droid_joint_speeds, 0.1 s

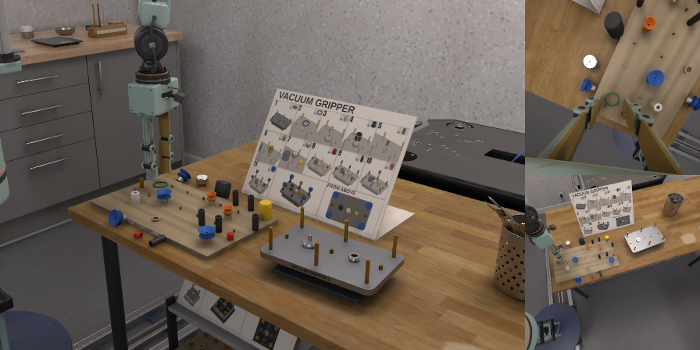R joints -56 54 135 1 -9 37, 323 432 65, 0 -1 -100, 30 -96 1, 53. Torso joints 252. Base. Camera 1532 -523 650, -61 70 -37, 75 66 0

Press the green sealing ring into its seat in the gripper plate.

[0.01, 0.04, -0.02, -0.01, -0.02, 0.00, 0.70, 0.000, 0.000, 0.000, 0.00]
